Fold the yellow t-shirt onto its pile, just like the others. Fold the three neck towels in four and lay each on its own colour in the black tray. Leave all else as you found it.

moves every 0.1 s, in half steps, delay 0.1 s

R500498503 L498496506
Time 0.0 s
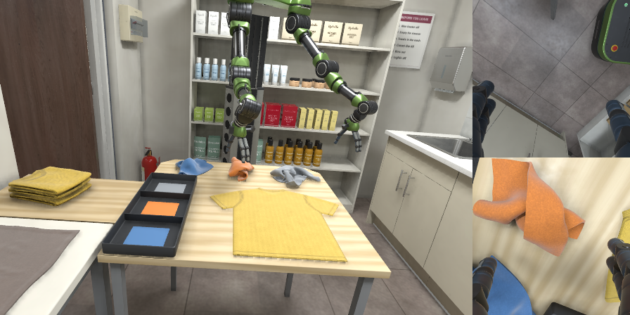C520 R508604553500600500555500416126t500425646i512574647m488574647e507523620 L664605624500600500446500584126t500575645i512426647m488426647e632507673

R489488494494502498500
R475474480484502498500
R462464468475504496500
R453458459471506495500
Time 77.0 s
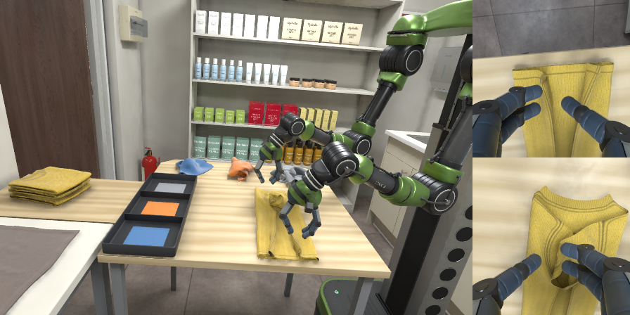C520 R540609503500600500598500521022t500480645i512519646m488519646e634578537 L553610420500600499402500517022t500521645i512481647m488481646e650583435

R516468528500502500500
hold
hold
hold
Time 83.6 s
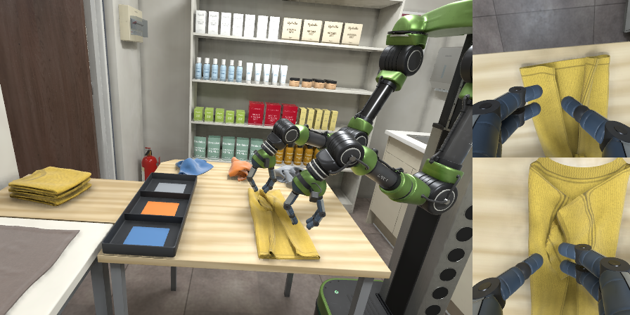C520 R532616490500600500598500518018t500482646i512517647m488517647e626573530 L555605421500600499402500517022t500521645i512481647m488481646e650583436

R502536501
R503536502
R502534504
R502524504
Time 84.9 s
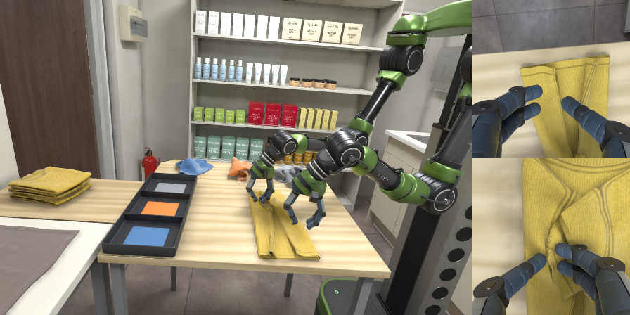C520 R532625490500600500598500518009t500486646i512512647m488513647e627573530 L555605421500600499402500517022t500521645i512481647m488481646e650583436

R506500502t500505500i500495500m500494500
Rt500505500i500495500m500494500
Rt500505500i500495500m500494500
Rt500506500i500494500m500494500
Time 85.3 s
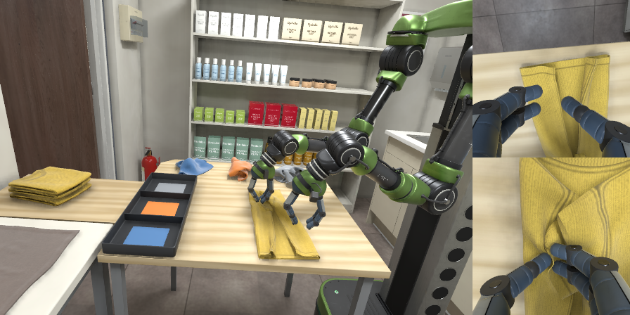C520 R532625490500600500598500518000t500492646i512507647m488507647e628574531 L555605421500600499402500517022t500521645i512481647m488481646e650583436

Rt500505499i500496499m500496499
Rt500507497i500495498m500494497
Rt500510495i500491496m500491496
hold
Rt500515492i500488494m500487494
Rt500522487i500482490m500481490
Rt500527483i500478488m500477487
Rm500478488
R503496502
R508490503
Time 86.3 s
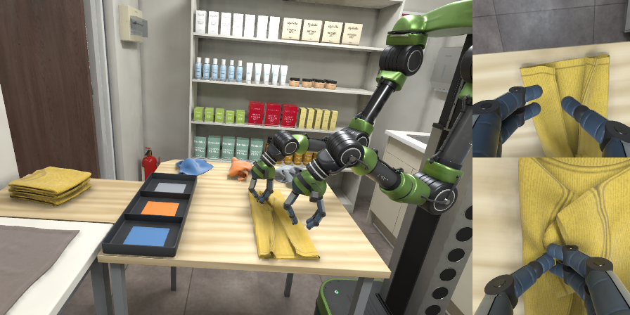C520 R532625490500600500598500518000t500495645i512504647m488503647e628574531 L555605421500600499402500517022t500521645i512481647m488481646e650583436

R509482505
R510478503
R512472504
R516468505
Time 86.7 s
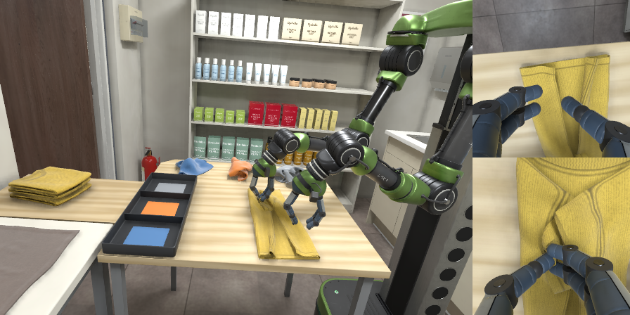C520 R533623490500600500598500518000t500495645i512504647m488503647e628574531 L555605421500600500402500517022t500521645i512481647m488481646e650583436

R519462505
R522460504498500499500
R524458506
R525460507
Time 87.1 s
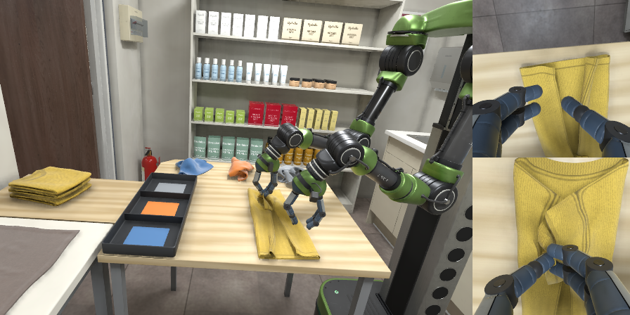C520 R536618490500600500598500518000t500495645i512504647m488503647e630575532 L555605421500600500402500517022t500521645i512481647m488481646e650583436

R525460507
R525462507
R521466506
R515476504
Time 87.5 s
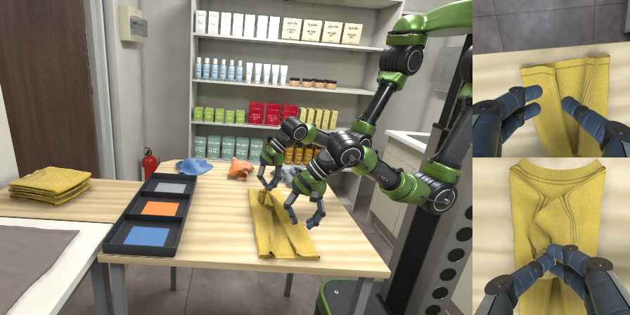C520 R540612491500600499598500518000t500495645i512504647m488503647e632576532 L555605421500600500402500517022t500521645i512481647m488481646e650583436

hold
hold
hold
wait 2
R514488505
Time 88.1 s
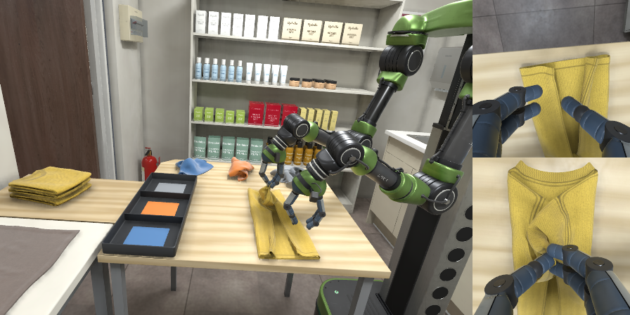C520 R541609492500600500598500518000t500495645i512504647m488503647e633576533 L555605421500600499402500517022t500521645i512481647m488481646e650583436

R527478508
R537468508
R542464507
R542462507
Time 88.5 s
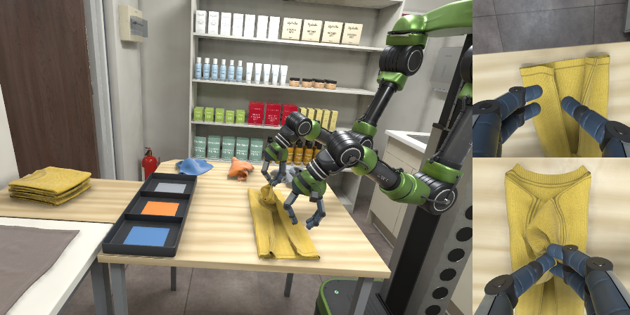C520 R544607492500600499598500518000t500495645i512504647m488503647e634577533 L555605421500600500402500517022t500521645i512481647m488481646e650583436

R541462509
R540462511
R541462512
R544472511
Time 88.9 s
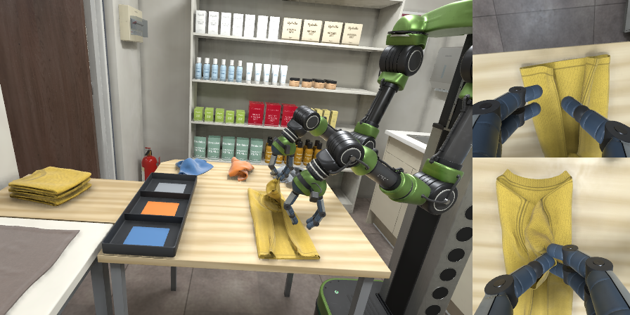C520 R550601493500600499598500518000t500495645i512504647m488503647e638579534 L555605421500600500402500517022t500521645i512481647m488481646e650583436

R547484508
R548498507
R548502504
R548506504
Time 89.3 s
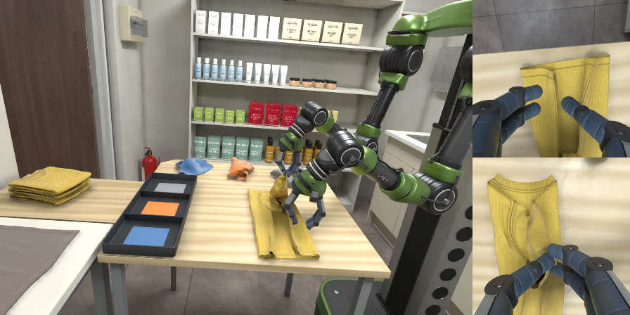C520 R556598495500600499598500518000t500495645i512504647m488503647e642580536 L555605421500600500402500517022t500521645i512481647m488481646e650583436

R548506504
R546506505
R544506506
R542510505
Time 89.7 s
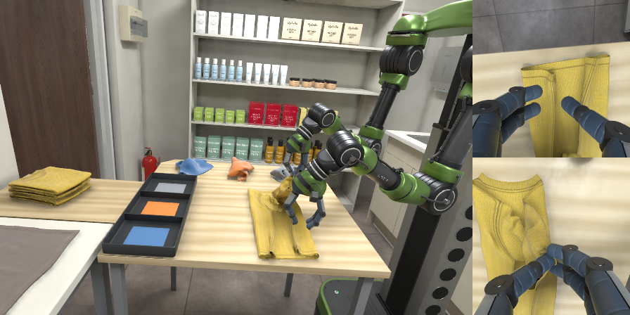C520 R564599495500600500598500518000t500495645i512504647m488503647e647582538 L555605421500600500402500517022t500521645i512481647m488481646e650583436

R540514503
R540520503
R539522502
R537524501
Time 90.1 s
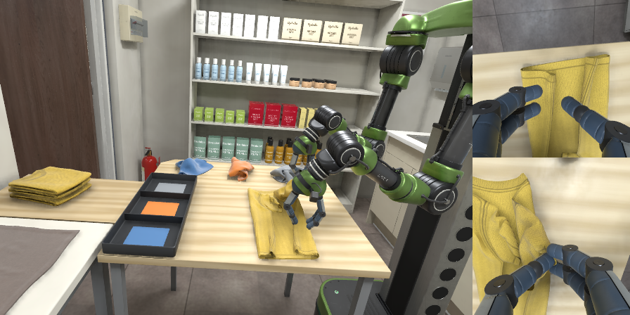C520 R570601496500600500598500518000t500495645i512504647m488503647e653583541 L555605421500600499402500517022t500521645i512481647m488481646e650583436

R536522500
R537524501
R534522501
R526518502
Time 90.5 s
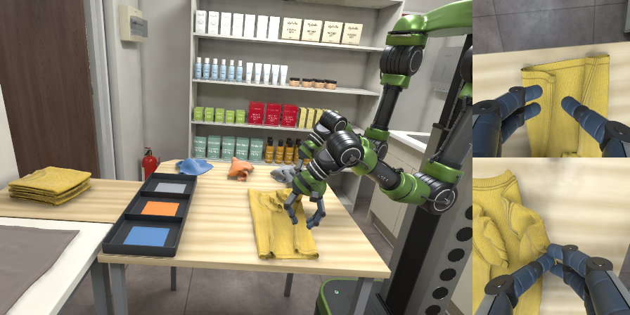C520 R575605496500600500598500518000t500495645i512504647m488503647e658584544 L555605421500600499402500517022t500521645i512481647m488481646e650583436

hold
hold
hold
hold
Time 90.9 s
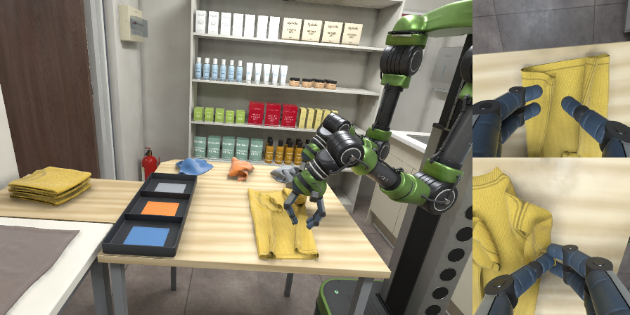C520 R578607496500600500598500518000t500495645i512504647m488503647e661584545 L555605421500600499402500517022t500521645i512481647m488481646e650583436

hold
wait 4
R511506499
R522514497
R529522495
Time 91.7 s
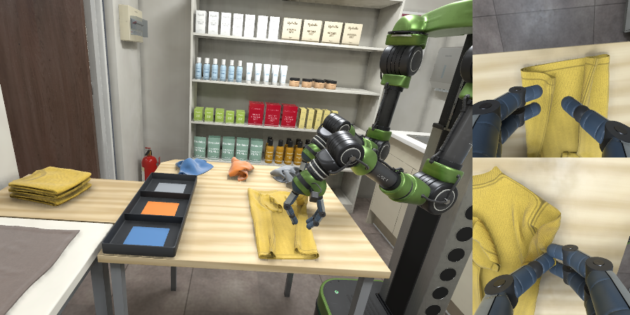C520 R579608496500600500598500518000t500495645i512504647m488503647e661584545 L555605421500600499402500517022t500521645i512481647m488481646e650583436

R532524494
R533526493
R535526494
R535528494
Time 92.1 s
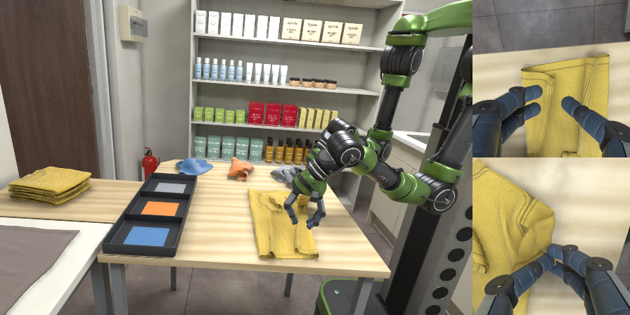C520 R583612494500600500598500518000t500495645i512504647m488503647e664585548 L555605421500600499402500517022t500521645i512481647m488481646e650583436

R536528492
R533526493
R530526493
R528526494
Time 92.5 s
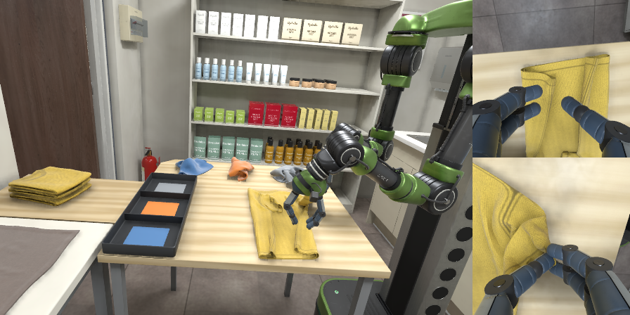C520 R589616493500600500598500518000t500495645i512504647m488503647e668585551 L555605421500600499402500517022t500521645i512481647m488481646e650583436

R525526494
R525526494
R525526494
R526524492
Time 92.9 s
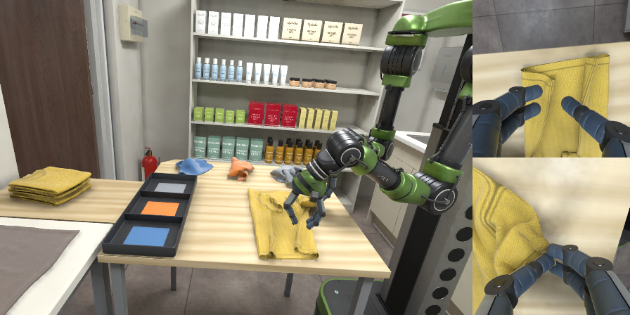C520 R592620492500600500598500518000t500495645i512504647m488503647e670585553 L555605421500600499402500517022t500521645i512481647m488481646e650583436

R526524492
R523520493
R519518495
R514514495
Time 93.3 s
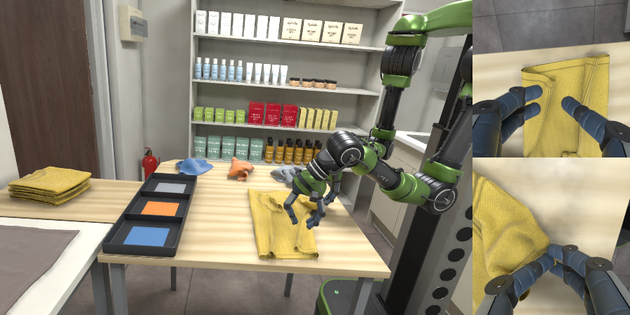C520 R596624491500600500598500518000t500495645i512504647m488503647e672585555 L555605421500600499402500517022t500521645i512481647m488481646e650583436

R512514497
R508510499
hold
hold
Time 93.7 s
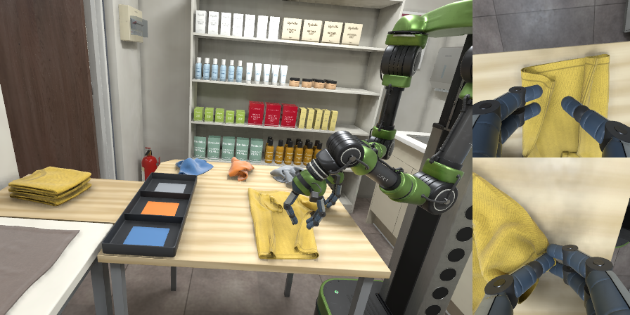C520 R597626490500600500598500518000t500495645i512504647m488503647e673584556 L555605421500600499402500517022t500521645i512481647m488481646e650583436

hold
R503500500
hold
Rt500525485i500480489
R504498501t500516490i500488493m500487492
R507498500t500499497i500503498m500503498
R510496500t500486500i500513500m500512499
R511496499t500484501i500516500m500515500
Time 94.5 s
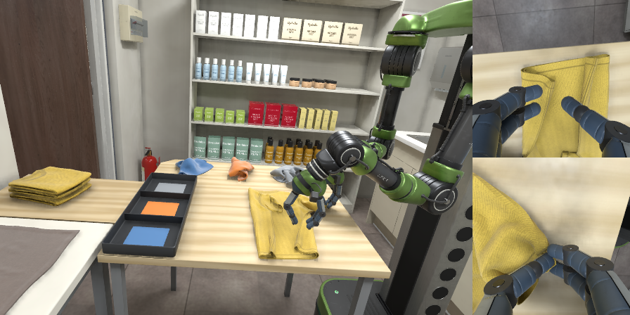C520 R598626490500600500598500518000t500495644i512504646m488504646e673584556 L555605421500600499402500517022t500521645i512481647m488481646e650583436

R514494501t500485502i500514501m500516501
R516492502t500494501i500506501m500508501
R519488502t500499500m500502500
R517486501
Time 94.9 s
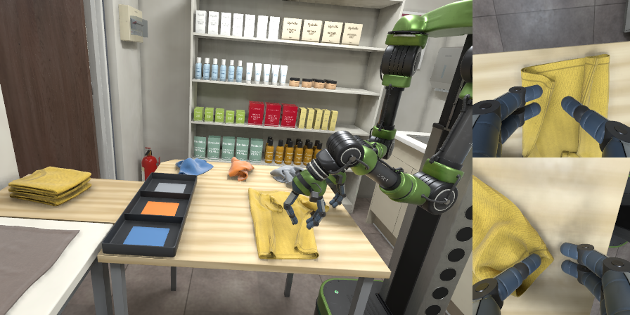C520 R600626490500600500598500518024t500479646i512520647m488520646e674584557 L555605421500600499402500517022t500521645i512481647m488481646e650583436

R512478501t500501500i500499500m500499500
R505470504 L502498501
R499462504
R494458505
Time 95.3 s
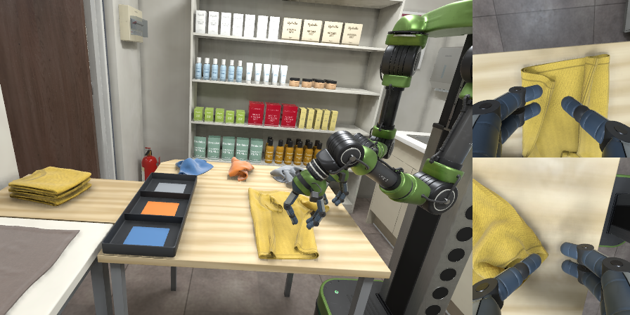C520 R602623490500600500598500518022t500480646i512519647m488519646e674584558 L555605421500600499402500517022t500521645i512481647m488481646e650583436

R492456507
R485458506
R460464509
R428470508
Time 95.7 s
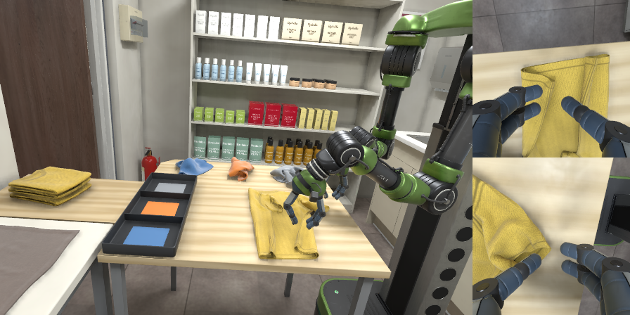C520 R600616491500600499598500518022t500480646i512519647m488519646e673584556 L555605421500600499402500517022t500521645i512481647m488481646e650583436

R405476512
R391480514
R385482515
R382482512
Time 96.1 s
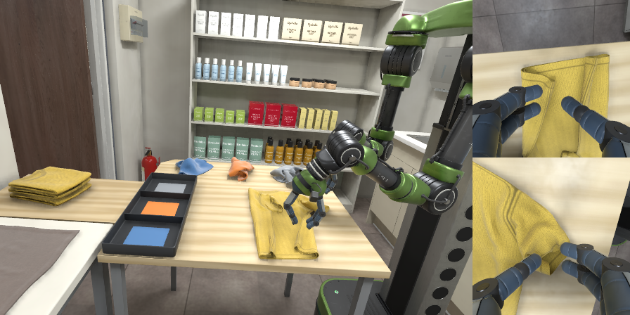C520 R587612493501600499598499518022t500480646i512519647m488519646e666585549 L555605421500600499402500517022t500521645i512481647m488481646e650583436

R384482509
R385482508
R387480512
R393480514
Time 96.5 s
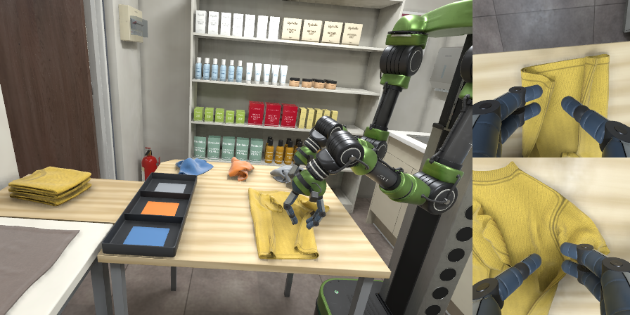C520 R569610494501600500598499518022t500480646i512519647m488519646e654583542 L555605421500600499402500517022t500521645i512481647m488481646e650583436

R422484513
R455490509
hold
hold
